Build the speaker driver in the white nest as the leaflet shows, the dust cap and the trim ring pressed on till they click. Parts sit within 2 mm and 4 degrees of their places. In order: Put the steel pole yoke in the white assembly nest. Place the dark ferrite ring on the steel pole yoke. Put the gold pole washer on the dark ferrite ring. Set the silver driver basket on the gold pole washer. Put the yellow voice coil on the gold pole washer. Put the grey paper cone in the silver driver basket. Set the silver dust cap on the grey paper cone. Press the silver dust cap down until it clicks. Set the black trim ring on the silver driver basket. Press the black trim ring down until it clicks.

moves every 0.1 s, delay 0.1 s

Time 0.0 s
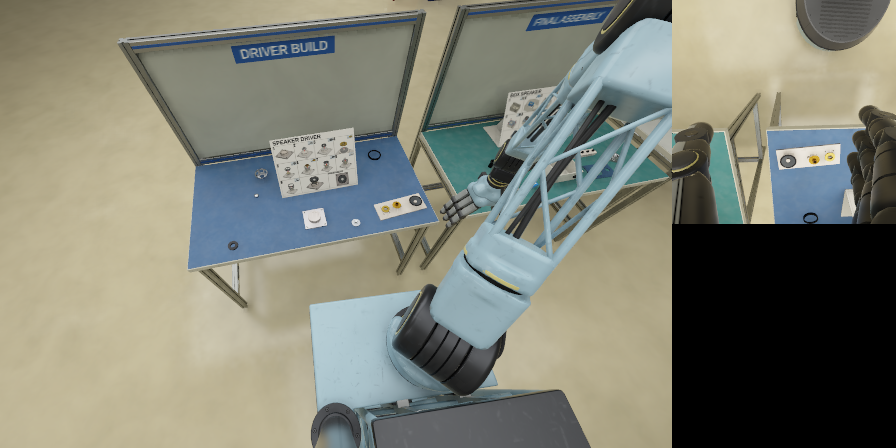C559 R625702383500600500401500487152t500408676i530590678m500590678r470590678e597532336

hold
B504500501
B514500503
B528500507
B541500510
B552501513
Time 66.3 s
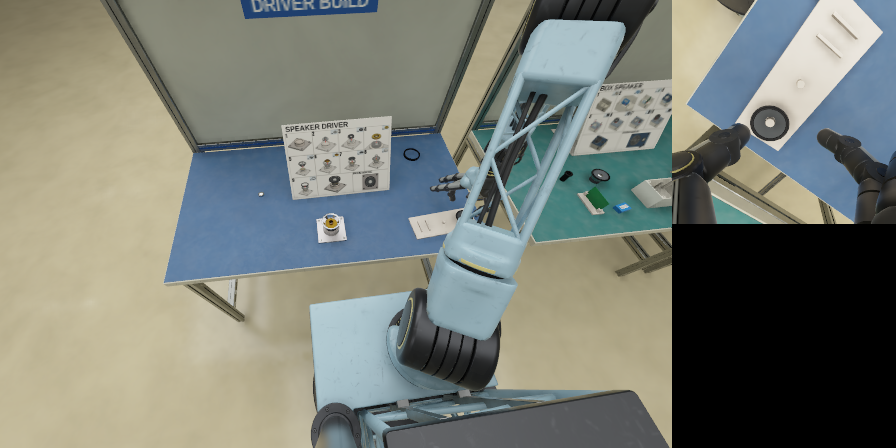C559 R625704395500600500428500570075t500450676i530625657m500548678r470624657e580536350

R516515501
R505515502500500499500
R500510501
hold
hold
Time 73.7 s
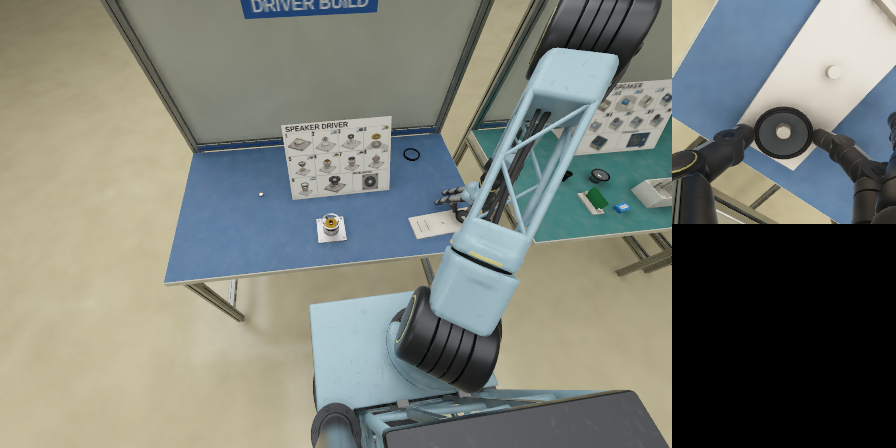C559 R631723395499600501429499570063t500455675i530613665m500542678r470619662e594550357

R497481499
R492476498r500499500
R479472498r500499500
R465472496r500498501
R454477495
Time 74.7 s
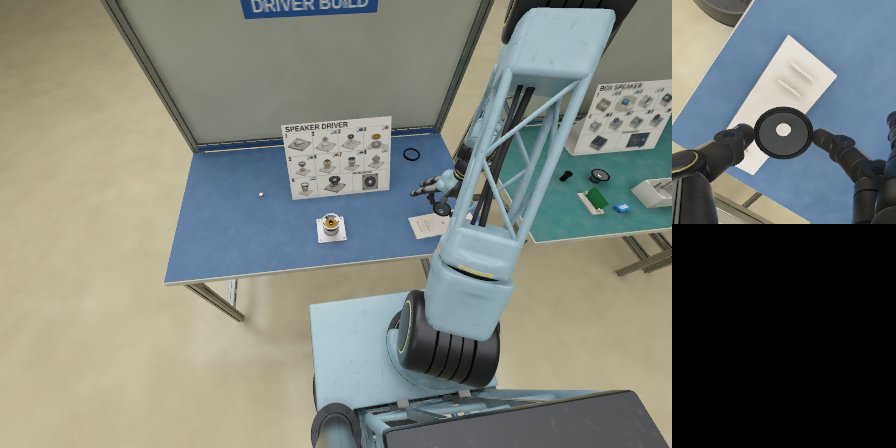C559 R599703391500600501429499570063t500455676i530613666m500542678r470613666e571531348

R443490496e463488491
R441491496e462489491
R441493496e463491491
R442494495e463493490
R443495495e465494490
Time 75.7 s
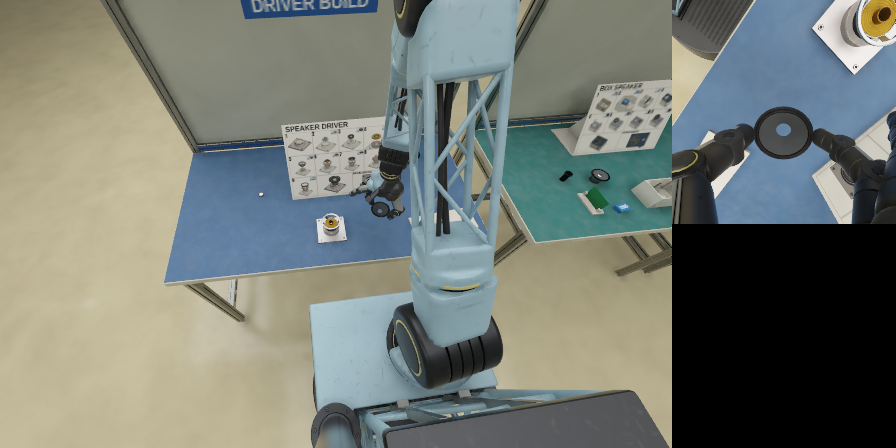C559 R540697386500600501429499570063t500455676i530613666m500542678r470613666e532523338

R442502493e465502491
R443504495e466504492
R444506495e467507494
R447508496e468509495
R455510497e472510499
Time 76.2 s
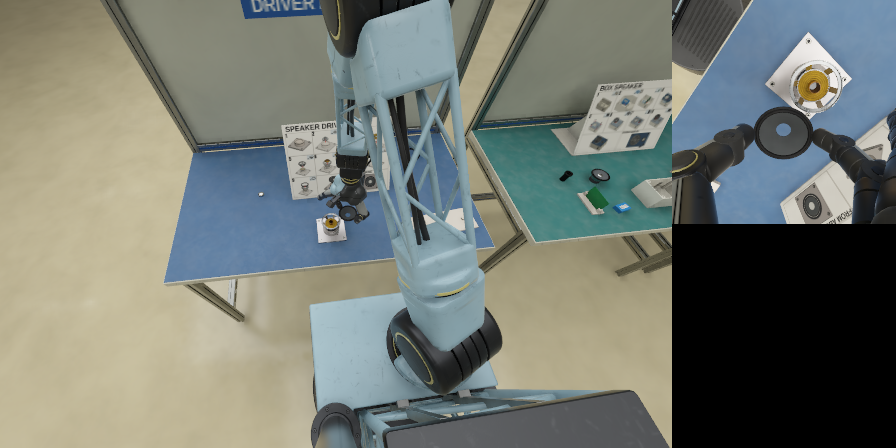C559 R510699383500600501429499570063t500455676i530613666m500542678r470613666e513525333

R465513498
R480515499
R492515500
R500510500
hold
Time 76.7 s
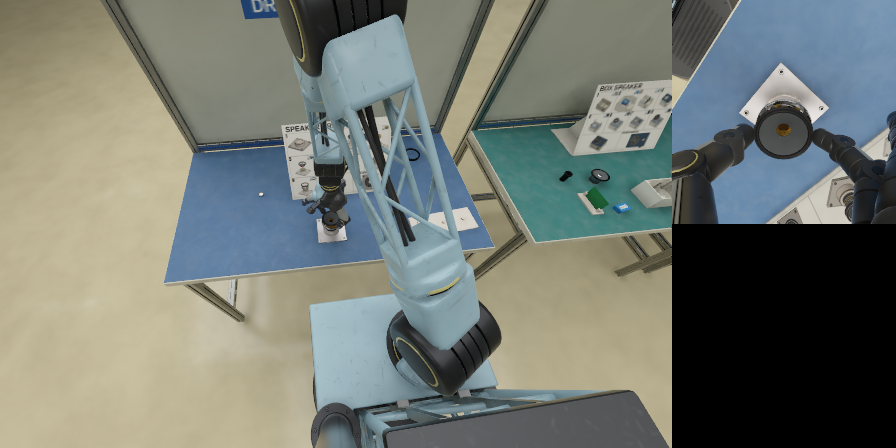C559 R498706382500600501429499570063t500455676i530613666m500542678r470613666e503530335

hold
hold
R500500500
R499502500
R499504500
R499506500
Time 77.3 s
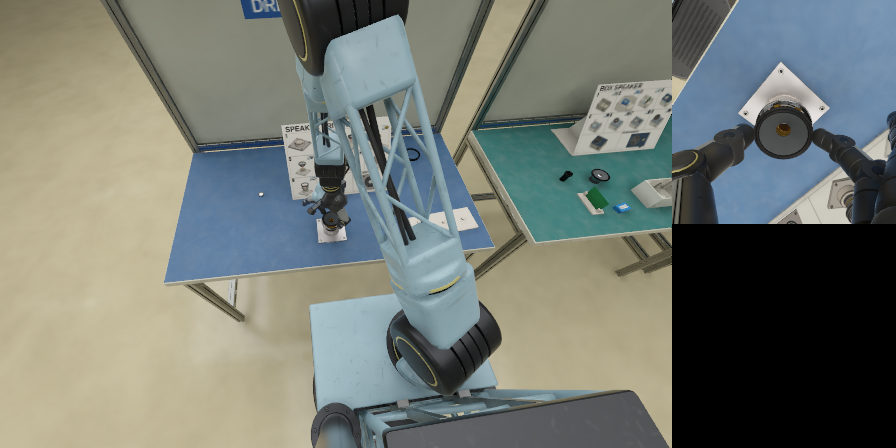C559 R498707382499600501429499570063t500455676i530613666m500542678r470613666e503531336

R500506500
R501505500
R500503500
hold
hold
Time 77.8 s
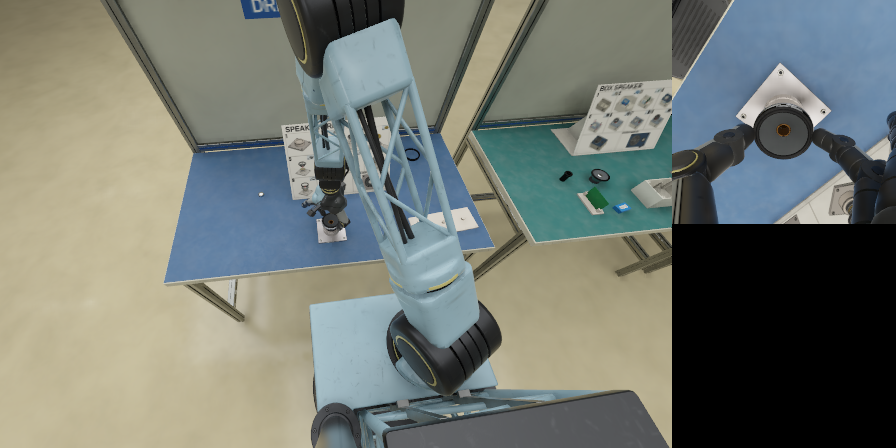C559 R498709382499600501429499570063t500455676i530613666m500542678r470613666e503533338

hold
hold
Rt500501500m500498500
Rt500492503i500503498m500508503r500503498
Rt500474505i500507495m500524504r500507495
Rt500461502i500510492m500542501r500510492
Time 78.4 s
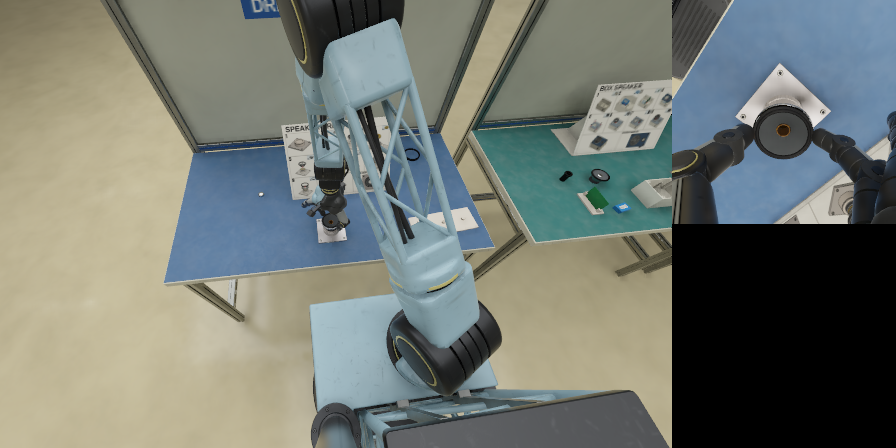C559 R497709382499600501429499570066t500454676i530614666m500543679r470613666e503533338

Rt500463499i500509493m500541498r500509493
Rt500475496m500527496r500506495
Rt500486496
Rt500493497
hold
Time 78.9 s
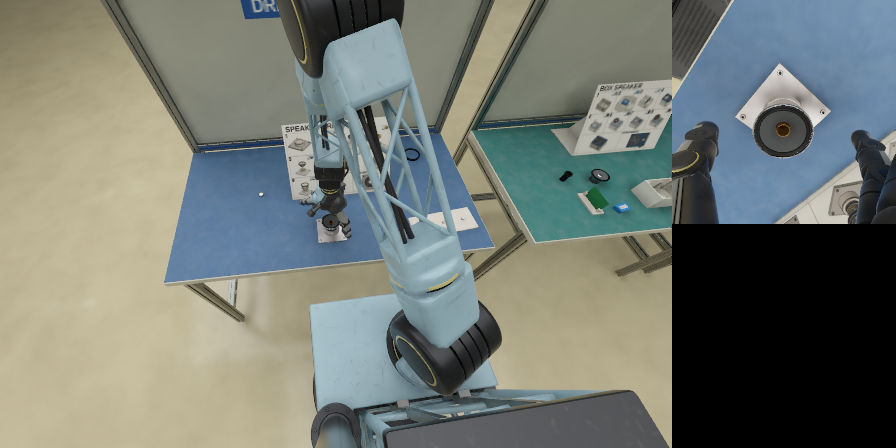C559 R497709382499600501429499570152t500412678i530625657m500589679r470624657e503533338

R500497500t500497499
R500490500
R500483500t500503500m500497500
R498478501t500507500m500494500
R491478505t500510500m500491500
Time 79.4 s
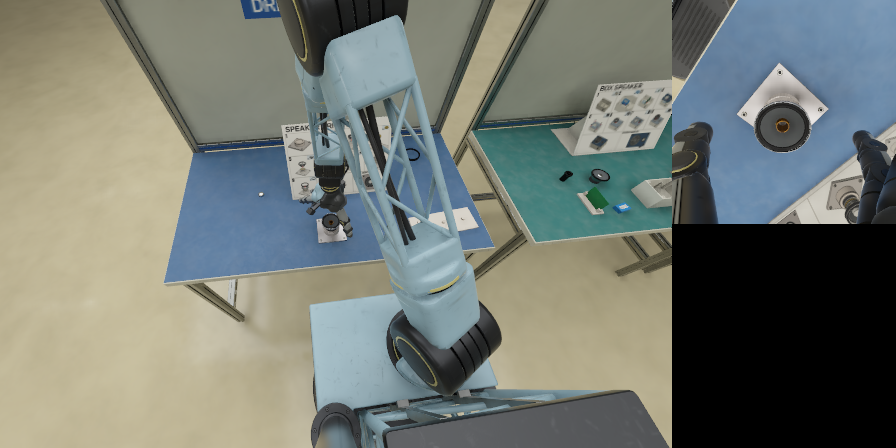C559 R497706382499600501429499570152t500408676i530625657m500590678r470624657e503530335

R479480513t500510499m500490499
R466484520t500510499m500490499
R456489524t500508500m500490500e473510492
R451493526t500507500m500490500e470515496
R449496528t500506500m500489500
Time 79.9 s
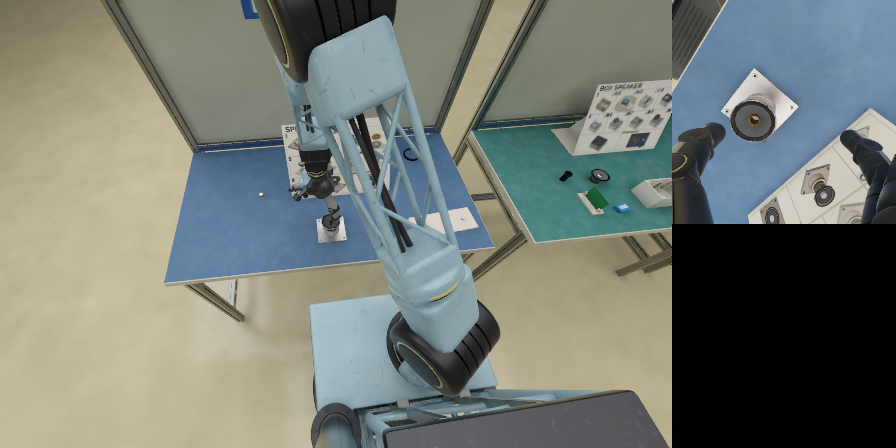C559 R485696389499600501429499570128t500423676i530625657m500574678r470624657e497529328

R449499528500500500500t500506500m500489500
R449501528t500507500m500489500
R448503528t500508500m500488500
R448505529t500508500m500488500
R449508529t500509500m500488500e473531511
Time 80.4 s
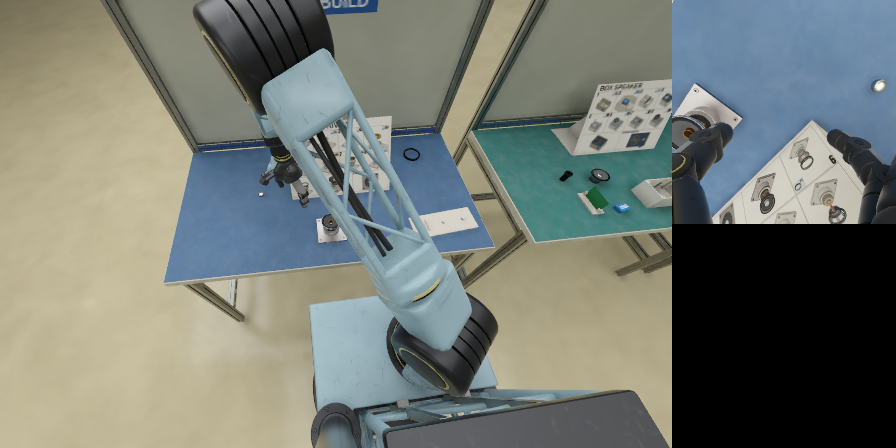C559 R458696404500600500429500570103t500431676i530625657m500558678r470624657e483540331

R450510529t500509500m500488495e473534511
R450513527t500509500m500488489
R450517526500500501500t500509500m500489485
R455523524t500509500m500490487
R465530520t500509498m500490492
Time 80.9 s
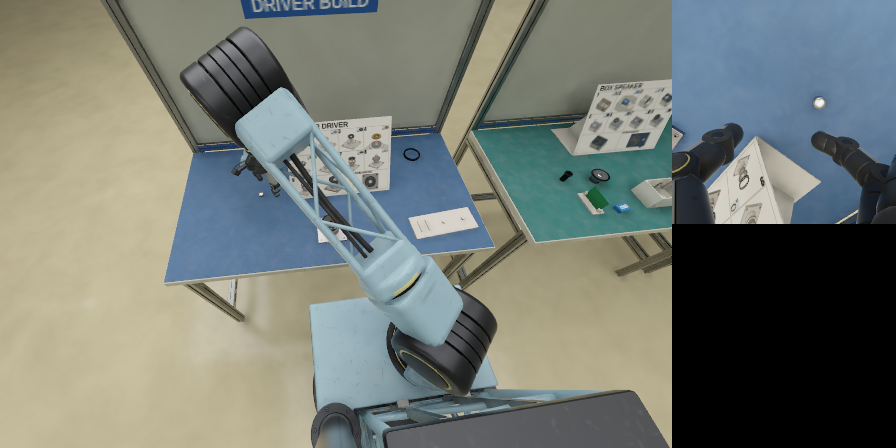C559 R432701418500600500429501570072t500443676i530625657m500538668r470625657e469559337

R476531513t500510494m500492497
R489526507t500511489m500498499
R497519503t500511485m500497499
R501510500t500510486
Rt500510491
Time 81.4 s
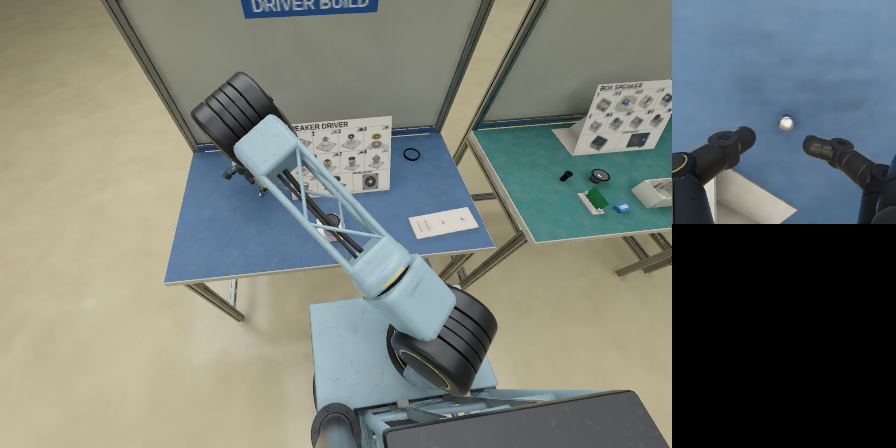C559 R421715424500600499429501570047t500459667i530625657m500529660r470625657e463575343

Rt500508496
Rt500497505m500498500r500499501
Rt500494504m500499500r500501500
Rt500497500
R500502501t500502497
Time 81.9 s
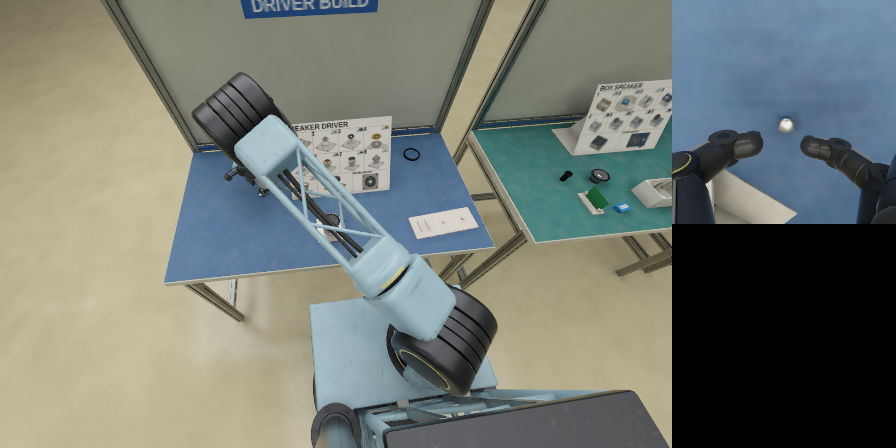C559 R421716424499600500429500570038t500465661i530625657m500527660r470625657e463575343

R500509504
R501517506
R501522506t500503499
R501522504m500499500r500500499e495517505
R501518502t500503499i500497502m500497499r500498502
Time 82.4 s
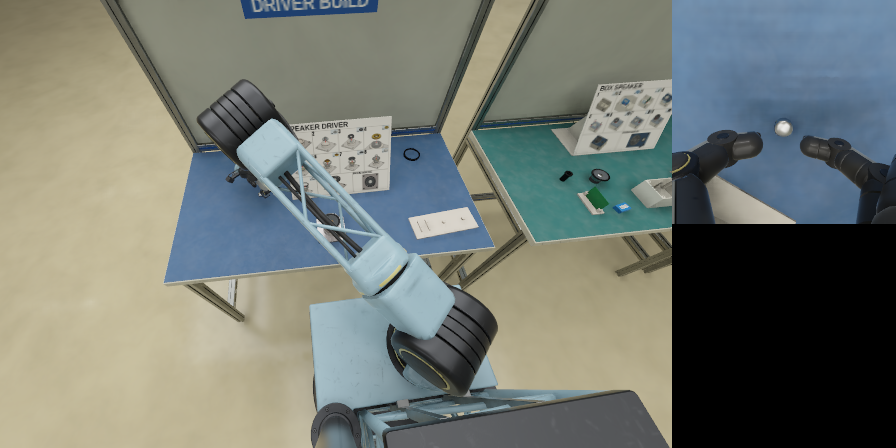C559 R421722426500600500429500570036t500467658i530625657m500526660r470624658e463579346

R501514501t500503500i500500499m500501500r500501499
R501509500i500501499r500505496
R501506499r500504496
Rr500502498
hold
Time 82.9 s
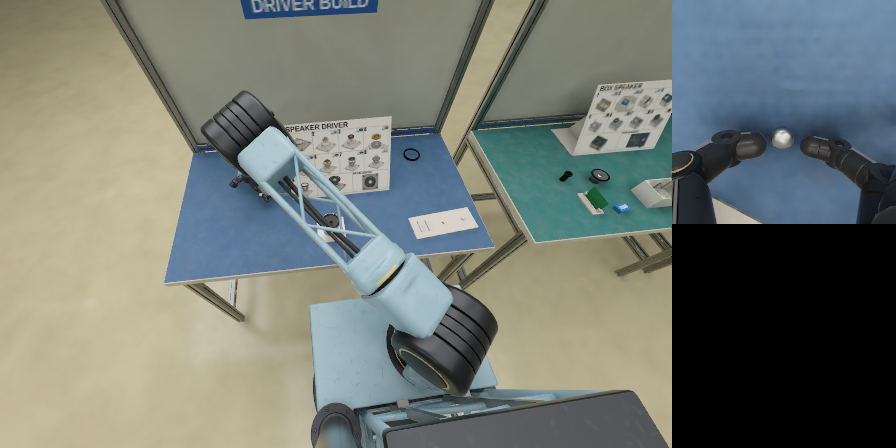C559 R421729426499600500429500570033t500470658i530625656m500527660r470624657e461585347

Rt500501500m500499500
Rt500504500m500496500
Rt500505500
Rm500495500
Rt500503500m500496500
Rt500503500m500496500
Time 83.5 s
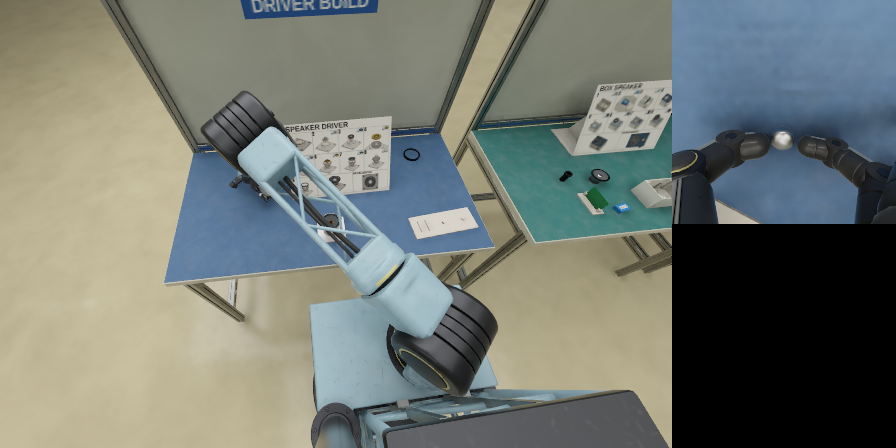C559 R421729426499600500429500570026t500474658i530625657m500523660r470625657e461585347

Rt500503500m500496500
Rt500503500m500496500
Rt500504500m500496500
Rt500504500m500496501
Rt500500499i500499501m500499499
Rt500501498i500495505m500497498r500495504
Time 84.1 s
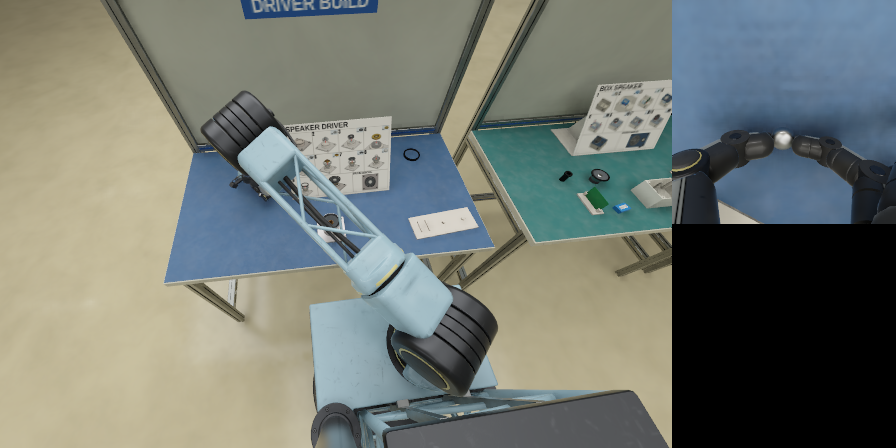C559 R421729426499600500429500570017t500478659i530625657m500518660r470625657e461584347

Ri500493506r500493506
Rt500503499i500493506m500496499r500493506
Ri500495504r500492506
Ri500495504
Rm500496498r500495504
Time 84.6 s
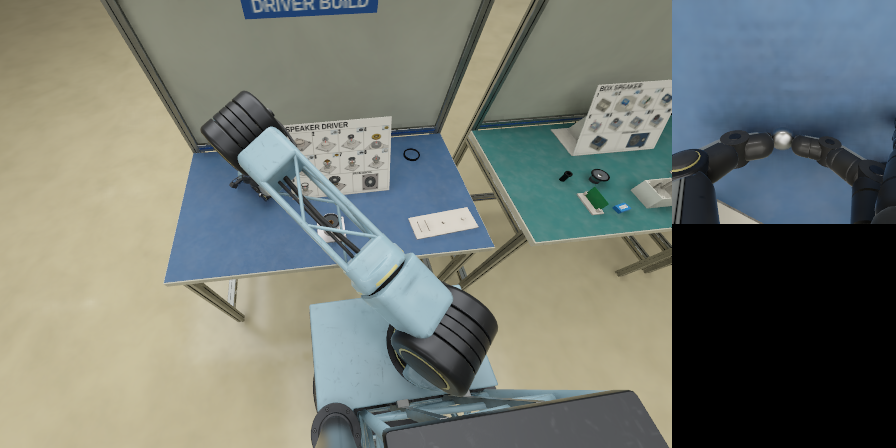C559 R421729426499600500429500570017t500478658i530618663m500518660r470617663e461585347

Ri500497502r500496503
R501495500
R502489499500499500500
R508486494i500498501
R517487488500498500500i500497502
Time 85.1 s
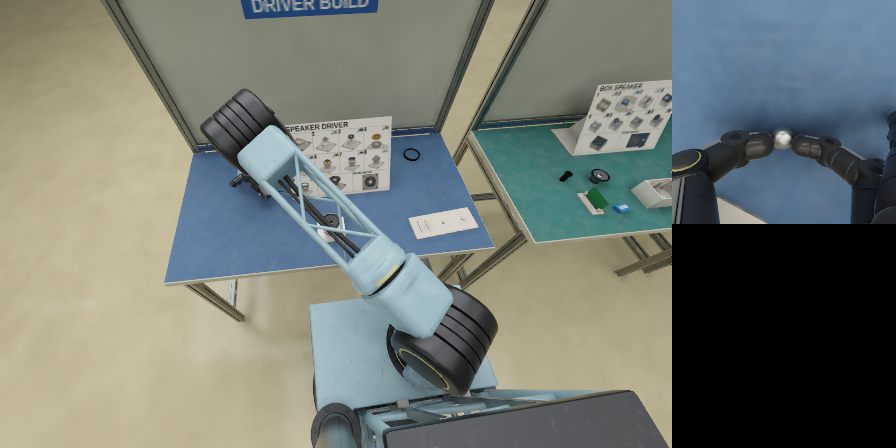C559 R422727426499600500429500570017t500478658i530614666m500518660r470611668e462583347

R528487480
R537486474500498499500
R542485469500498499500
R542485468500497499500
R542485468
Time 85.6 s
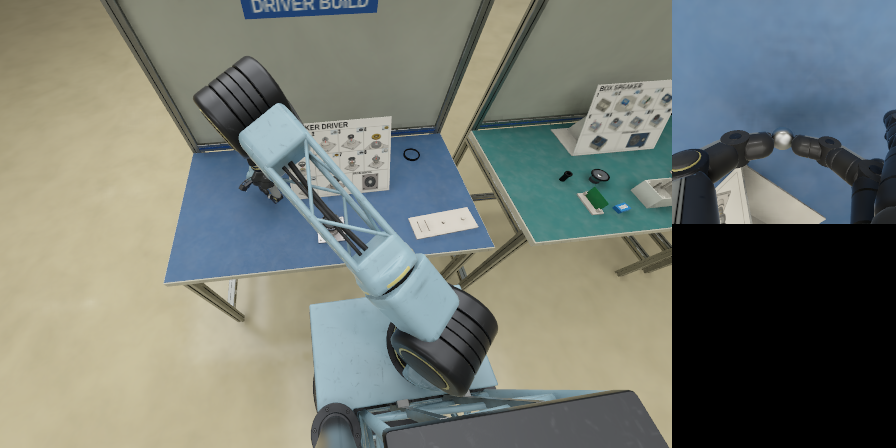C559 R436720415499600501426499568017t500478658i530611668m500518660r470611668e468566342

R542485469499498500500e520466488
R544486471
R546488473499499499500
R548490475
R549490476
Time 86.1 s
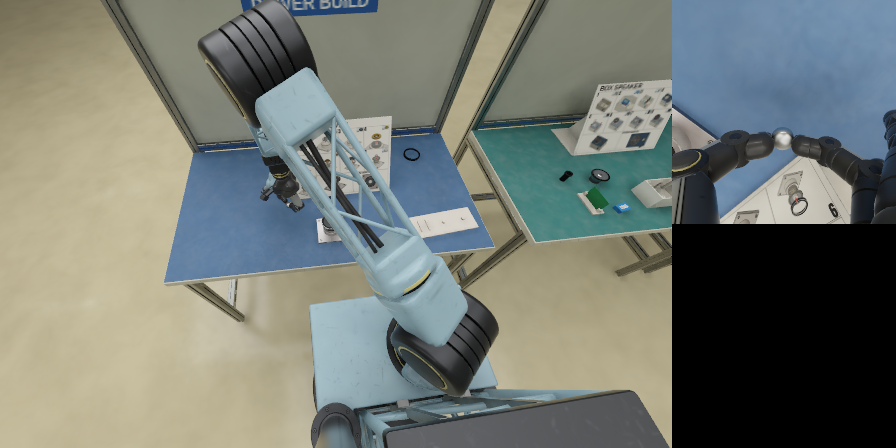C559 R458712400499600501424499565017t500478658i530611668m500518660r470611668e480548337

R550491478499502499500
R549492479
R549493480499502500500
R548493480499502500500
R541496483499503499500
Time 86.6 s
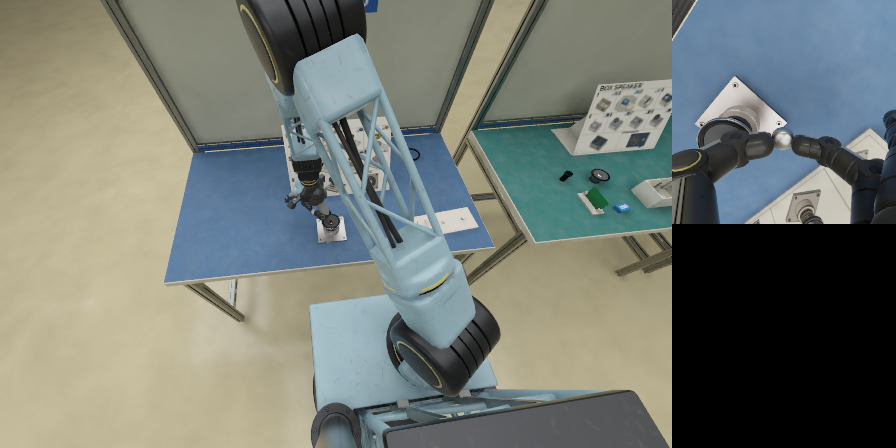C559 R484708389499600501425499567017t500478658i530611668m500518660r470611668e495536336

R531500486499503499500
R518505492
R509510497500502500500e499505506
R502509500e494507505
Re496504502
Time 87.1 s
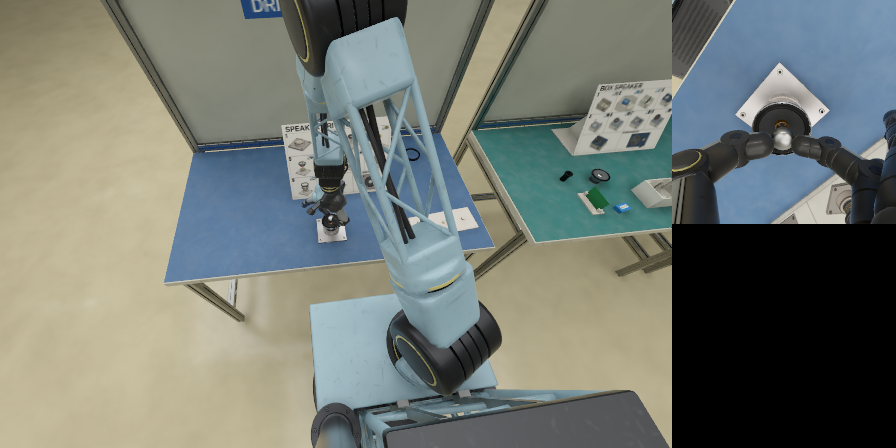C559 R497709383499600500428499570017t500478658i530611668m500518660r470611668e503533338

R500500500500500499500
hold
hold
hold
R500501500
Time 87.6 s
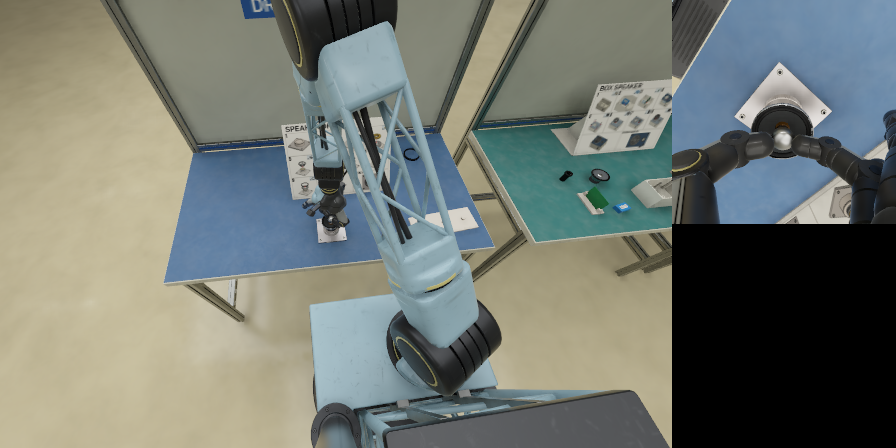C559 R497710383500600500429500570017t500478658i530611668m500518660r470611668e501534338

R499503499
R499505499
R500505500
R501504500
R501503500
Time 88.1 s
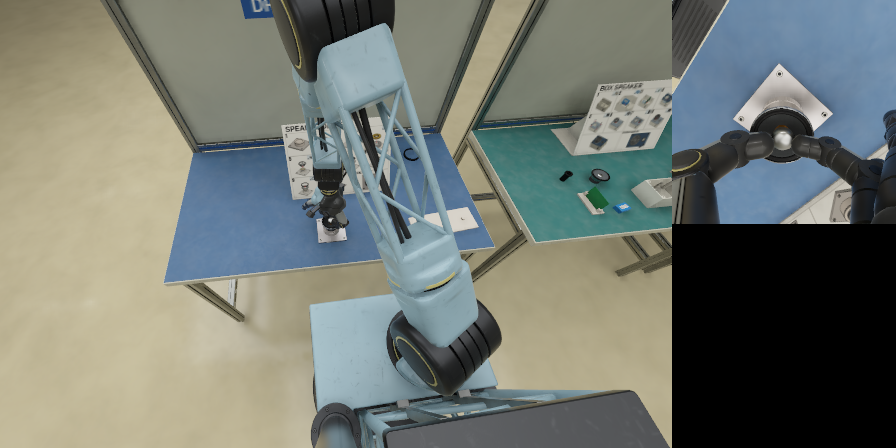C559 R497712383500600500429500570017t500478658i530611668m500518660r470611668e501535340

R501502500
R500501500
hold
hold
Rt500502499
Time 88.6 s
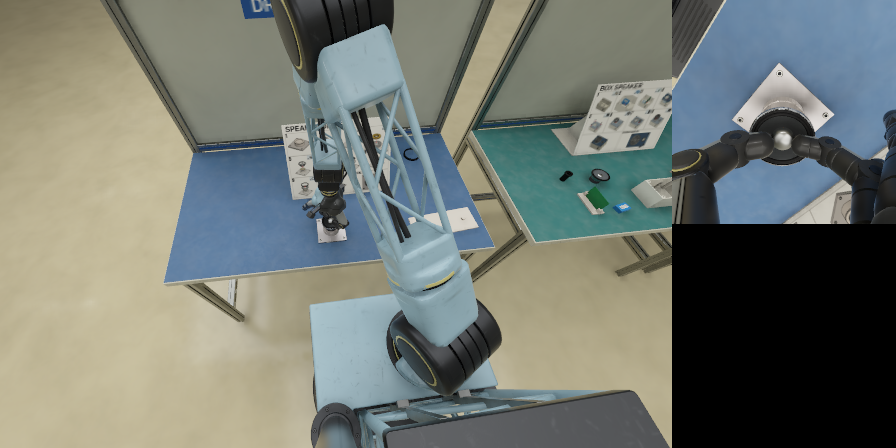C559 R497713383500600500429500570017t500478658i530611668m500518660r470611668e501536340

Rt500501500m500498499
Rt500499500m500501500
hold
Rt500499500m500502500
Rt500498500i500501499m500503500r500501499
Rt500497500m500503500
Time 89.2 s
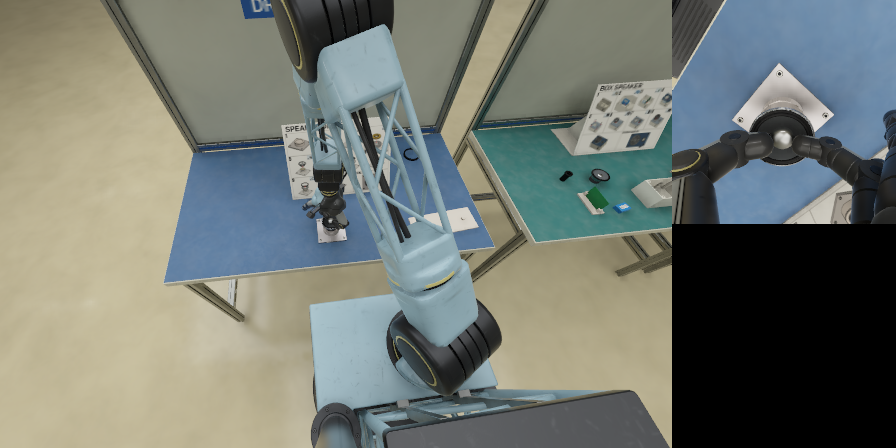C559 R497713383500600500429500570019t500477658i530611668m500519660r470611668e501536340

Rt500497500m500503500
Rt500497500
hold
Rt500498500m500502500
R501496500499500500500
R501492501498500498500t500502500i500513490m500500501r500513490
R500492501498500498500t500506500m500495500
Rm500495500
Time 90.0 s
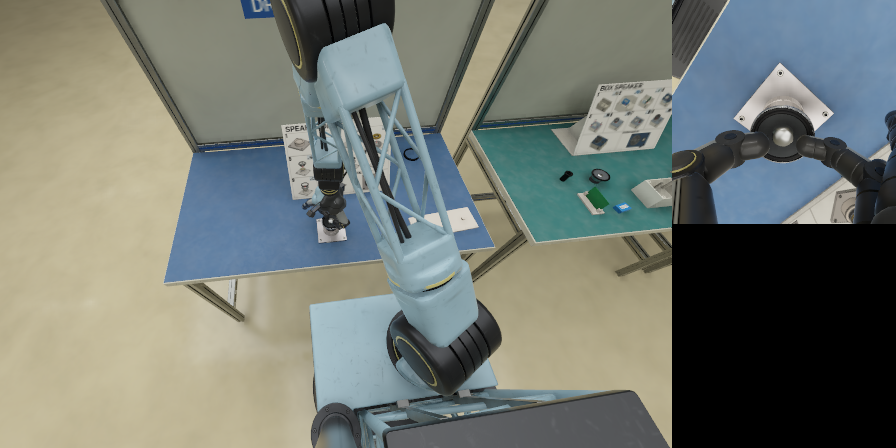C559 R497711383501600499429501570026t500473658i530614666m500522660r470614665e500535339

Rt500505500m500495500
R501500500t500504500m500495500
Rm500495500
Rt500503500m500495500
Rt500504500m500495500
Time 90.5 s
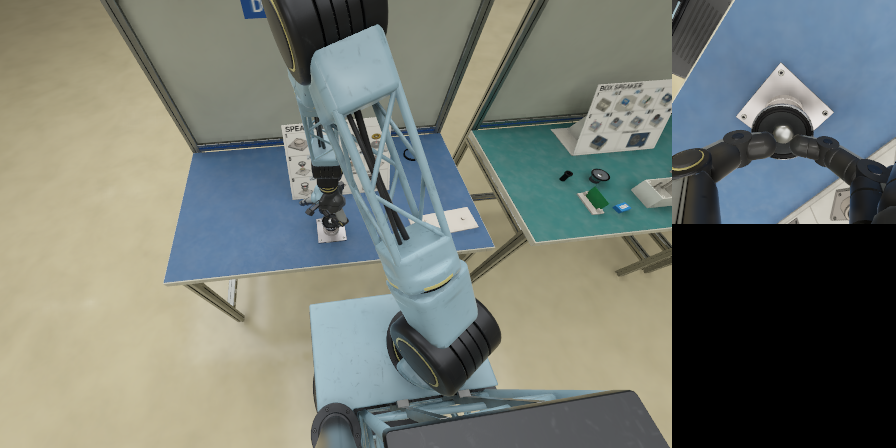C559 R497710383502600498429503570011t500480658i530624657m500515660r470624657e499535338

Rt500504500m500495500
Rt500505500m500495500
Rt500505500m500496500
Rt500505500
Rt500505500
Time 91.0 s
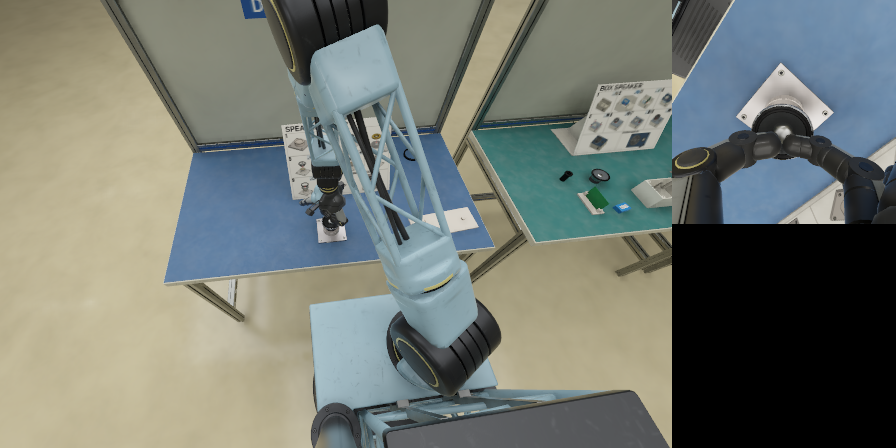C559 R497710383502600498429503570000t500485659i530624657m500508660r470624657e499535338

R500502500t500501499m500498499
R501504500t500502498i500496503m500495498r500496503
R501506500i500493506r500494505
R501506500i500492506m500496498r500493506
R500505500i500493505r500492506
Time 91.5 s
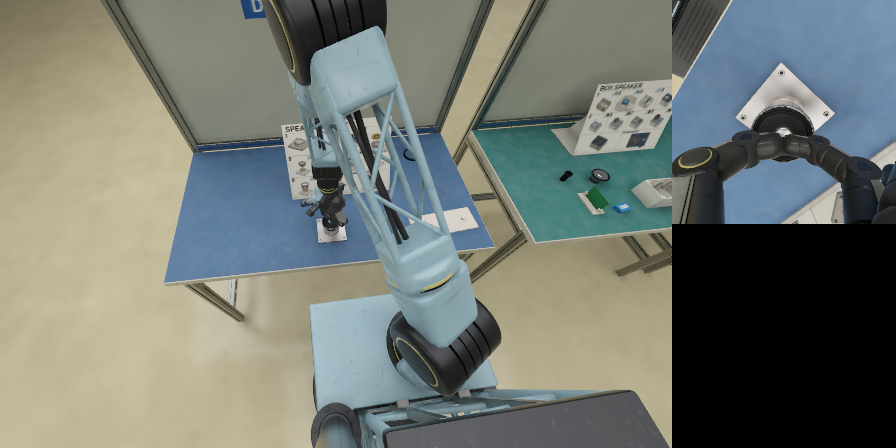C559 R497712383502600498429503570000t500488658i530621660m500507660r470621660e499536339

R500506499i500493505r500493505
hold
Ri500496503r500496503
R499505500
hold
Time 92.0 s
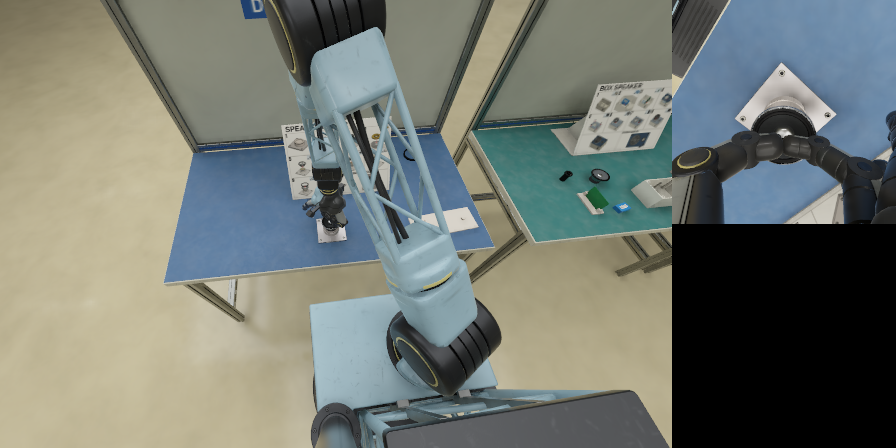C559 R497712383502600498429503570000t500488657i530612667m500507659r470613666e499536340

hold
R500498500
R503491501t500498501i500505497m500503501r500505496
R511487504t500493501i500511492m500509501r500511491
R522486508t500491500i500512490m500512500r500513490
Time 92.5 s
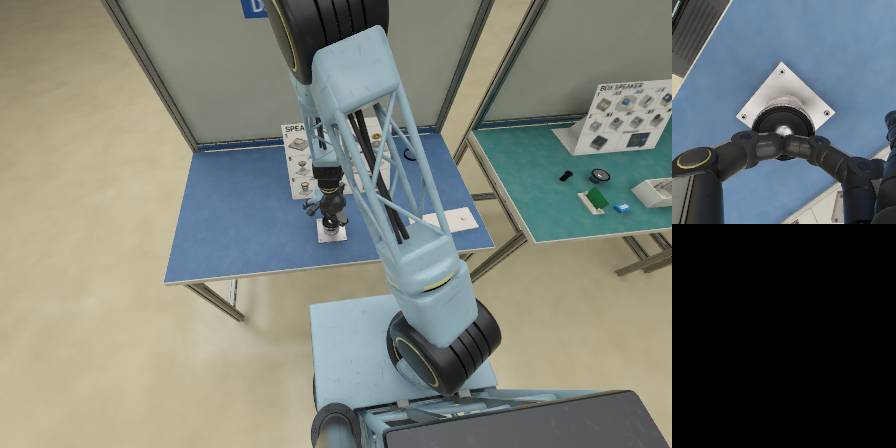C559 R498710383502600498429503570000t500487658i530613666m500508660r470613666e500535339

R535488513i500509492r500510492
R544488518
R549489520
R551489521
R553489522e531496509
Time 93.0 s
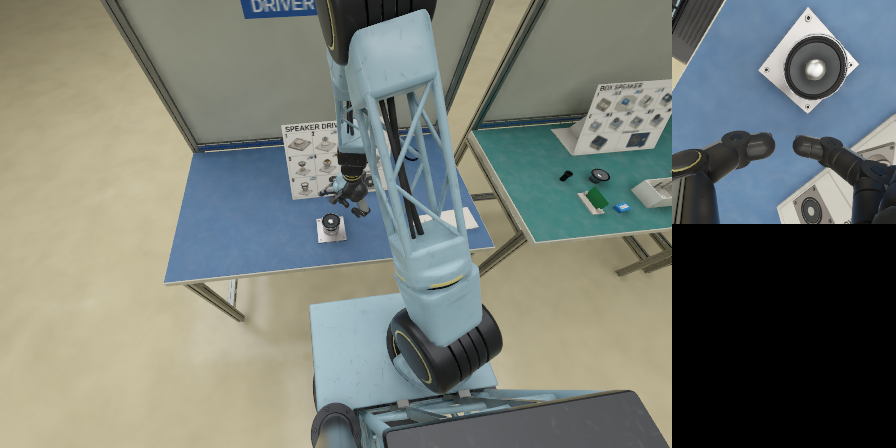C559 R518704391502600498429503570017t500479657i530624657m500519660r470624657e512531341

R554488522e530496508
R552488521500500500500e529497507
R551489520e528498507
R551489521501499500500e528499507
R552488522e528500507
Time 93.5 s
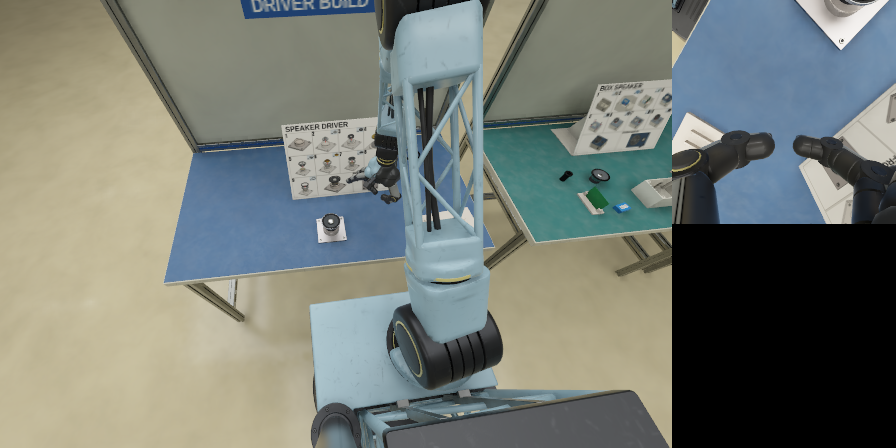C559 R545698402501600498428502570017t500478658i530624657m500519660r470625657e528530346

R552488524e527502507
R552489524e526505508
R550490525500500500500e525507510
R549491527e524508512
R548493530e524512515
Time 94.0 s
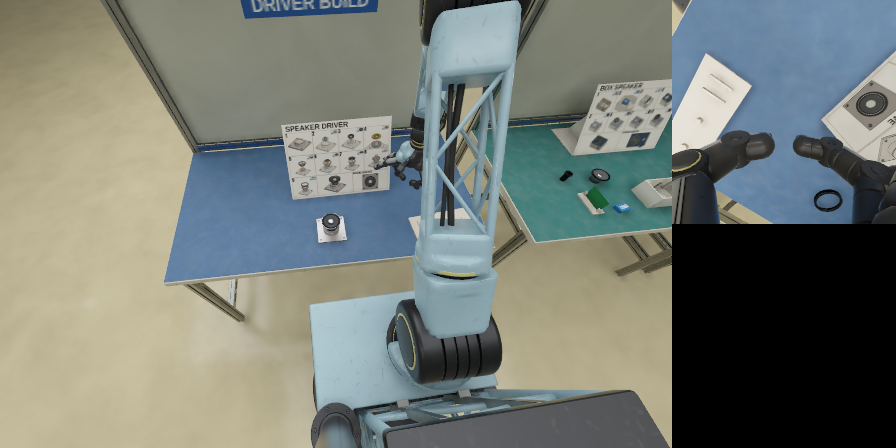C559 R571692414501600498428502569017t500478658i530624657m500519660r470625657e542531350

R547495534500499500500e524515517
R543499539501498500500e523521521
R538503544501497500500
R529509550501496500500
R521511554501496500500
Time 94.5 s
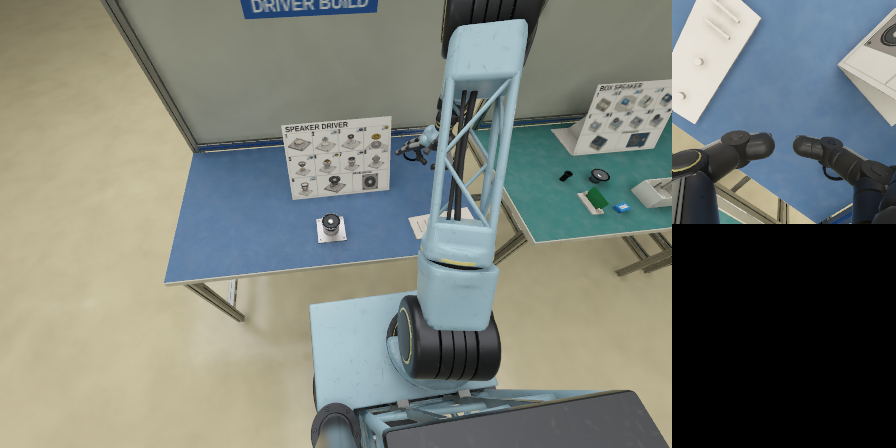C559 R593692434500600498426501567017t500478658i530624657m500519660r470625657e554540360

R513512556501496500500
R509512557501496500500
R506512557501496500500
R505514556501495500500e505547527
R502517554502494500500
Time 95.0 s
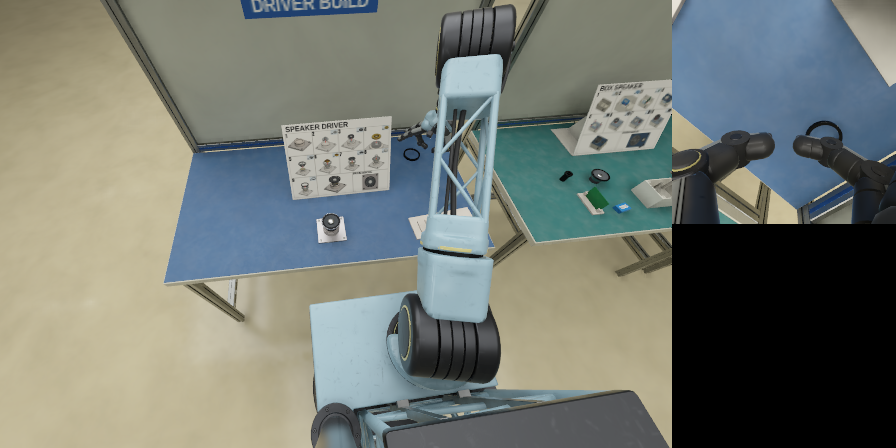C559 R599698463500600498421501561017t500478658i530624657m500519660r470625657e562561375

R499523551502493499500
R499529541502492499500
R499533528501490500500
R500530514501492500500
R500523505502496500500
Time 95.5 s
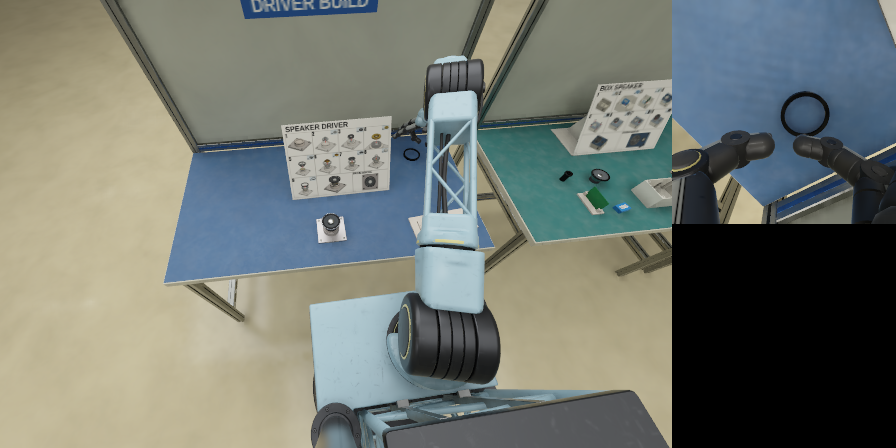C559 R600711483501600498413502549017t500478658i530624657m500519660r470625657e565588386

R499513501
hold
hold
hold
hold
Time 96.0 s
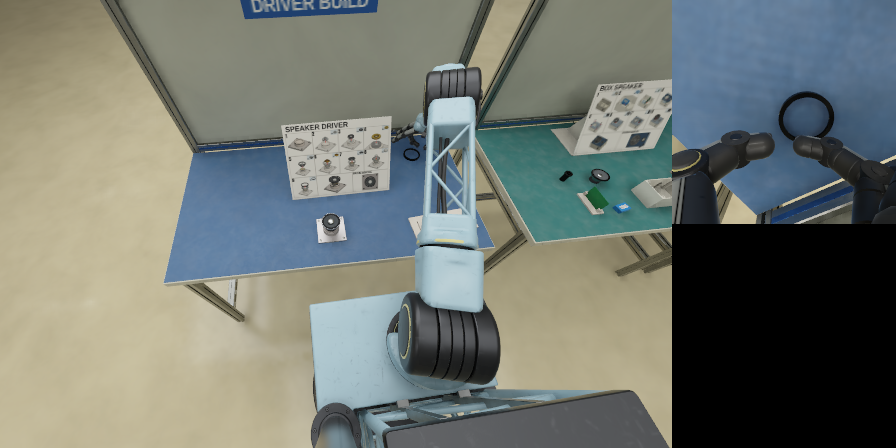C559 R599716484501600499412501547017t500478658i530624657m500519660r470625657e566592387

hold
R501507498
R502515496500500501500
R502521496
R502522498
R501520498
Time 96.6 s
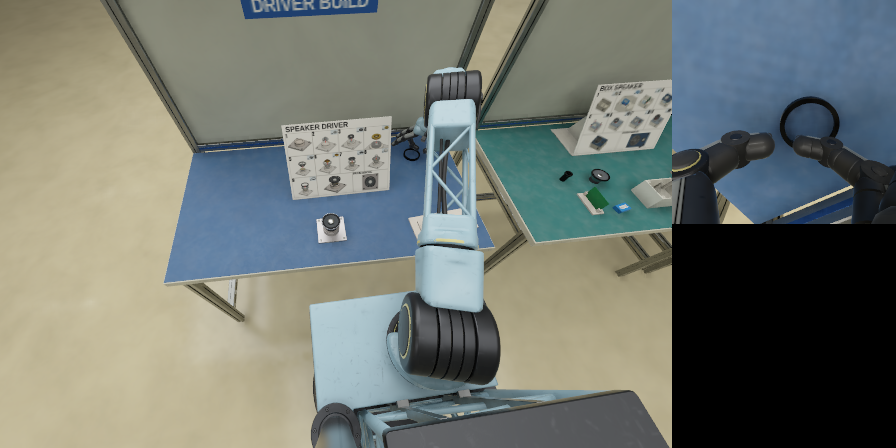C559 R600721483500600499412500547017t500478658i530624657m500519660r470625657e568594388

R500517499
R500511500
R500506500
R500503499
hold
